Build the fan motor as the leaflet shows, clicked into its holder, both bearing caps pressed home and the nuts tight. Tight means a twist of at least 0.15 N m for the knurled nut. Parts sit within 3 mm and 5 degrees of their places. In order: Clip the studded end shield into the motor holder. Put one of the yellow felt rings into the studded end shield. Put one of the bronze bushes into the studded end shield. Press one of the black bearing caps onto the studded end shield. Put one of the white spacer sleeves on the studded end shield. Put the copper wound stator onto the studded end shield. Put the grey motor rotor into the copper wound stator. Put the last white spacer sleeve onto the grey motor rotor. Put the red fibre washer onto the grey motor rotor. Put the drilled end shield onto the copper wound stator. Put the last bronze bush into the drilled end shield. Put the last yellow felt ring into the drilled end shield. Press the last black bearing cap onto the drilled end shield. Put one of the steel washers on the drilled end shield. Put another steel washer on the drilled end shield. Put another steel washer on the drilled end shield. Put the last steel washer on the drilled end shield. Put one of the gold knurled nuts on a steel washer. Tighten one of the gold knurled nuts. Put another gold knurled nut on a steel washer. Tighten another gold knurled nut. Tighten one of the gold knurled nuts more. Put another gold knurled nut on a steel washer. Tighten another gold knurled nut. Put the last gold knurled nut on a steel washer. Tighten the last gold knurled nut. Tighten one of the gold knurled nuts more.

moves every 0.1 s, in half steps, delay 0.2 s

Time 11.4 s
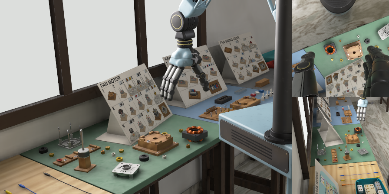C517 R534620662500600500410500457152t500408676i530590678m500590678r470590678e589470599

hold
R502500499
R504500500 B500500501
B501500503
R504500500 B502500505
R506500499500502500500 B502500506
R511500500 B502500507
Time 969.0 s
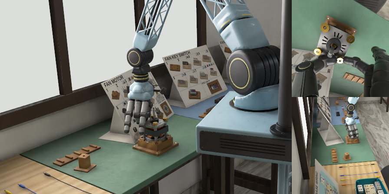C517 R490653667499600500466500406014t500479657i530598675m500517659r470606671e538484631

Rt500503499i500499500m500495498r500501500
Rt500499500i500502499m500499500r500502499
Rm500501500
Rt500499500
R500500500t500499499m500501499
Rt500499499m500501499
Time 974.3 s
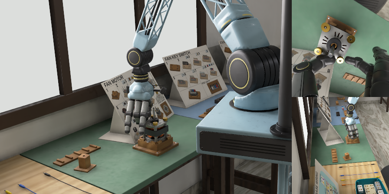C517 R490653667500600500468500405025t500474657i530610668m500523660r470611668e539484632

R502502499500422500500i500508494r500508494
R500500500500420500500i500505496r500505496
R501498502500420500500r500502498e528508523
R500500500500426500500i500501499
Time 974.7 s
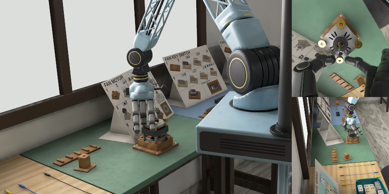C517 R490652667500600500528500404025t500475658i530624658m500523660r470624658e545486637

R499500498500454500500r500502498
Rr500505496
hold
R500500500r500502498
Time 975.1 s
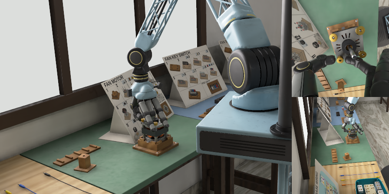C517 R490652667500600500554500416025t500475658i530623659m500523660r470623659e548487640

Rt500502500m500498500
Rt500505500m500495500
Rm500495500
Rm500495500
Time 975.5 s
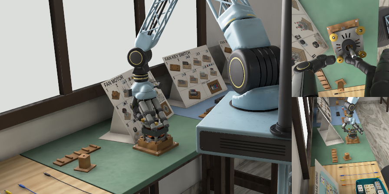C517 R490653667500600500554500416021t500476658i530623658m500521660r470625657e548487640

Rt500498500m500498500
Rt500500499i500501499m500496498r500499501
Rt500503498i500497502m500493496r500494505
Rt500506497i500493506m500491495r500493506
R500500500500504500500i500492507r500492506
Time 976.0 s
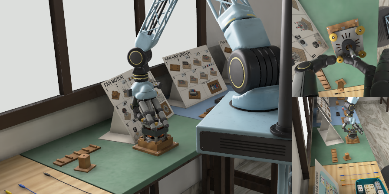C517 R490653667500600500554500416017t500478657i530621660m500517660r470623658e548487639

R500500500500532500500t500506498i500493505m500491496r500492506
R500500500500564500500i500494504r500492506
R500500500500578500500i500494504r500492505
R502500499500580500500i500494504r500492505
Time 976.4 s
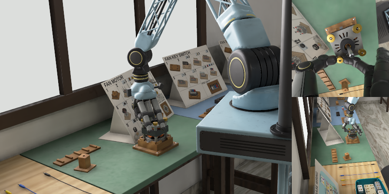C517 R490653667500600500532500405015t500479657i530611668m500517660r470613666e545486637

R502498499500580500500i500494503r500492505
R502498499500574500500r500492505
R502500499500546500500i500497502r500492504
R502500499500516500500i500494503
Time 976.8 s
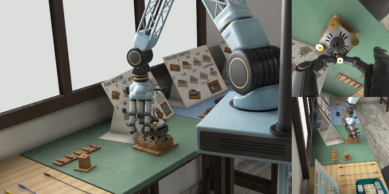C517 R490653667500600500474500404015t500479657i530603672m500517660r470603673e539484632

Ri500495502r500496502
Ri500498501r500496501
Rt500504498i500499500m500493497r500498501
Rt500501499i500501500m500498499r500501500
Rt500499500m500501500r500503499
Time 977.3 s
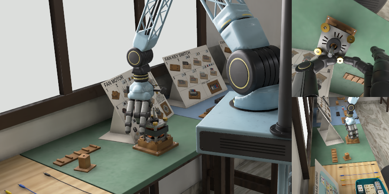C517 R490653667500600500467500406016t500478657i530599675m500518660r470597676e538484631

hold
Rt500499500
R500500500t500499500m500501500
Rt500497500m500503500
Rt500496500m500504500
Rt500497500i500501499r500502499
Rt500499500i500513492r500514492
R500500500500496500500i500519488r500516490
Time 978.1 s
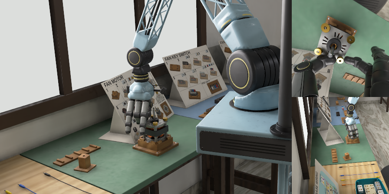C517 R490653667500600500467500406024t500475657i530600675m500522660r470598675e538484631

R500500500500468500500i500518487r500516489
R500500500500436500500i500511492r500514490
R500500500500422500500i500505496r500510492
R500498500500420500500i500505496r500506495
